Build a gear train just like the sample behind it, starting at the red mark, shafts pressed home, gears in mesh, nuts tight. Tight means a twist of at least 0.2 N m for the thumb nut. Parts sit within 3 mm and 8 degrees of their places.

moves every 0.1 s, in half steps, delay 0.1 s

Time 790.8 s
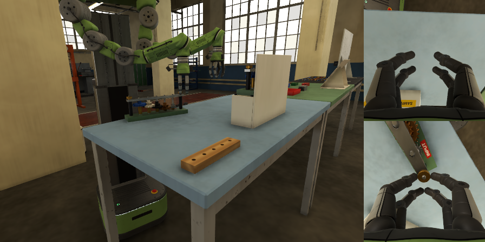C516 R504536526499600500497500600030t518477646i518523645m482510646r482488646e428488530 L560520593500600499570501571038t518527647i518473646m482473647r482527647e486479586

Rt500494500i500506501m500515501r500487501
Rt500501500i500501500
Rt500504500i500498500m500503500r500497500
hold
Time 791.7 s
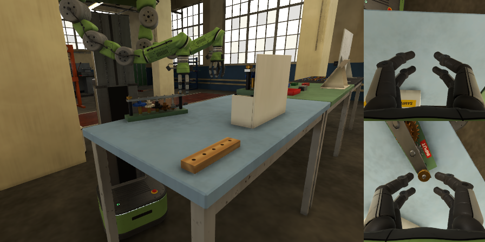C516 R504533526500600500497500600042t518471646i518529646m482529647r482471647e428487530 L560520593500600499570501571038t518527647i518473646m482473647r482527647e486479586

R496452499
R493452492
R487456483
R477466471
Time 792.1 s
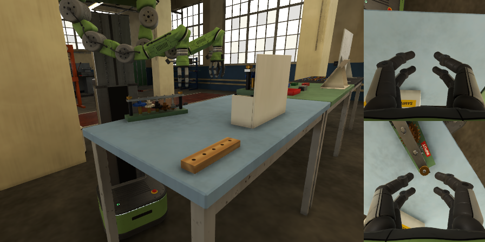C516 R503524525500600500497500600042t518471646i518529646m482529647r482471647e428483529 L560520593500600499570501571038t518527647i518473646m482473647r482527647e486479586

R469476455t500499500m500501500r500499500
R457486436
R450492426t500496500i500504500m500504500r500496500
R446496421t500496500m500505500r500495500
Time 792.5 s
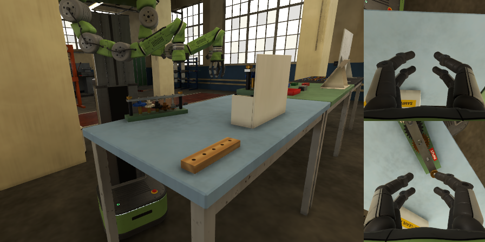C516 R495519511500600500497500600044t518470646i518530646m482530647r482470647e422483523 L560520593500600499570501571038t518527647i518473646m482473647r482527647e486479586

R448496419m500504500r500496500
R448496419t500494500i500506500m500506500r500494500
R446496418t500496500i500504500m500504500r500496500
R446498418t500492500i500508500m500508500r500492500
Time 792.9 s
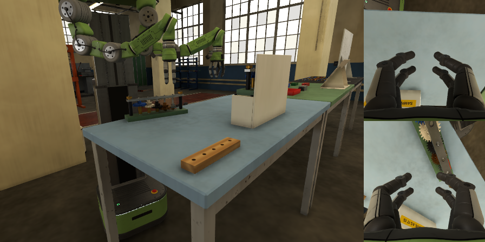C516 R484518494500600501497499600056t518464646i518536646m482536647r482464647e415483517 L560520593500600499570501571038t518527647i518473646m482473647r482527647e486479586

R448496419t500497500i500503500m500503500r500497500
R444496421t500493500i500508500m500508500r500493500
R437496427t500498500i500503500m500503500r500497500
R428498435t500493500i500508500m500508500r500492500
